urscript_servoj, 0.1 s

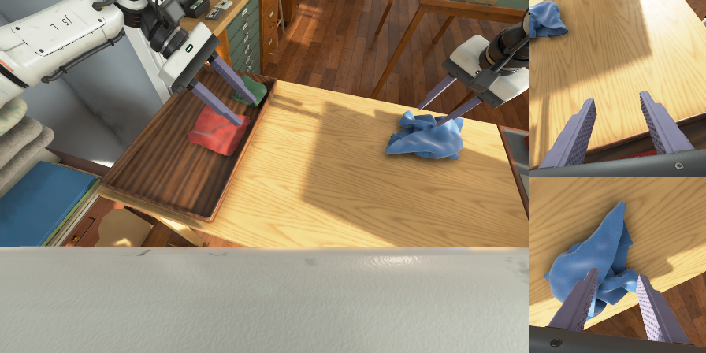R joints 117 64 -124 94 -93 69 -94, 538 -432 142, 28 -12 -95, 81 56 17, 51. L joints 81 35 -78 76 -58 77 -83, 506 52 179, -19 -67 -72, -88 44 -17, 58. Torso joints 353. Base. Head 0 60. Camera 137 0 505, 50 0 -87, 0 -100 0
servoj([2.0372, 1.1160, -2.1562, 1.6432, -1.6312, 1.2026, -1.6378]) # right
rq_move(153) # right
servoj([1.4170, 0.6063, -1.3597, 1.3254, -1.0133, 1.3482, -1.4521]) # left
rq_move(139) # left
set_torso([0.353])
set_base([0.000, 0.000, 0.0000])
set_head([0.0014, 1.0460])

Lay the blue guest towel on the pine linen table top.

servoj([2.0348, 1.1303, -2.1641, 1.5863, -1.6772, 1.2198, -1.8038]) # right
rq_move(149) # right
servoj([1.3912, 0.6124, -1.3380, 1.3372, -0.9743, 1.3563, -1.4732]) # left
rq_move(136) # left
set_base([0.000, 0.000, -0.0001])
